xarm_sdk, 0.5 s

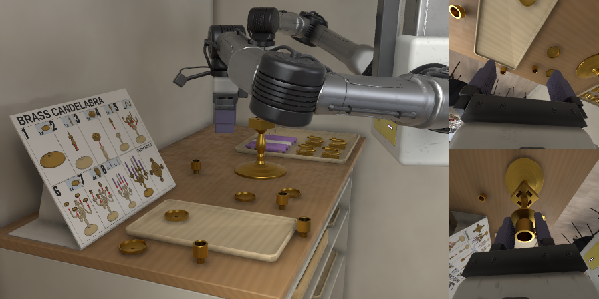R 384 -252 1134, 0 0 -100, -100 -9 0, 37. L 466 130 1092, 0 0 -100, 0 -100 0, 94. Base. Camera 403 1200 1321, 6 -96 -26, -100 -6 1
right.set_servo_cartesian([384.3, -252.4, 1133.9, 179.9, 0.0, -84.7])
right.set_gripper_position(337)
left.set_servo_cartesian([466.4, 130.0, 1092.3, -180.0, 0.0, 0.0])
left.set_gripper_position(850)
base.move(0.0, 0.0, 0.0)

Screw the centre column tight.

right.set_servo_cartesian([383.3, -252.5, 1136.7, 180.0, 0.0, -15.1])
left.set_servo_cartesian([466.4, 130.0, 1092.1, -180.0, 0.0, 0.0])
base.move(0.1, 0.1, 0.0)
